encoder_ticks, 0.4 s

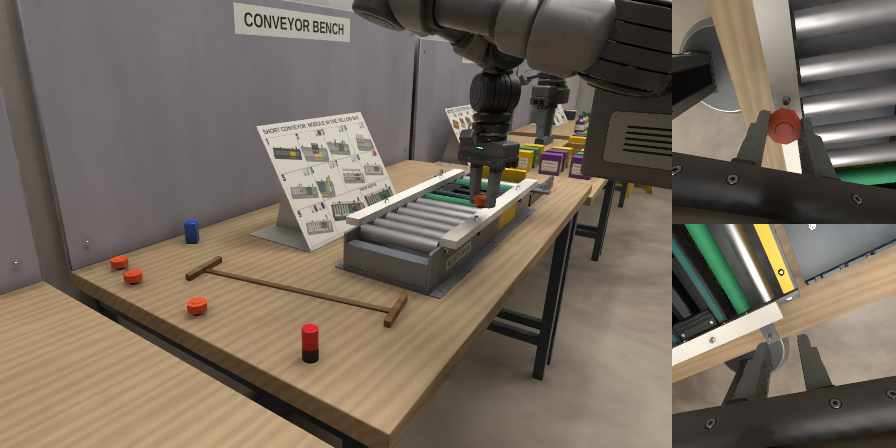R joints 126 51 -120 130 -75 16 -15, 410 -340 1047, 0 0 -100, 0 -100 0, 30. L joints 105 7 -107 135 -69 0 115, 335 84 958, 0 0 -100, 98 -20 0, 30. Torso joints 755. Base. Camera -114 916 1214, 69 -65 -33, -69 -73 1
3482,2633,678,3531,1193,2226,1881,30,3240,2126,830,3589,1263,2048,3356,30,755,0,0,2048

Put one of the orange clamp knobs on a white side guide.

3482,2632,678,3530,1193,2227,1881,30,3227,2142,818,3592,1260,2030,3341,0,755,0,0,2048
